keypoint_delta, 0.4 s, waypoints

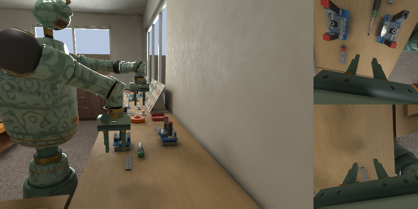R -146 289 638, 0 100 0, -99 0 -15, 45. L -100 214 1096, 0 100 0, -99 0 -16, 37. Base. Camera 1216, 0 20 98, 100 -1 0

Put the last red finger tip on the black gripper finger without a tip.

R500500500 L587547559496500501506500501 B500500500
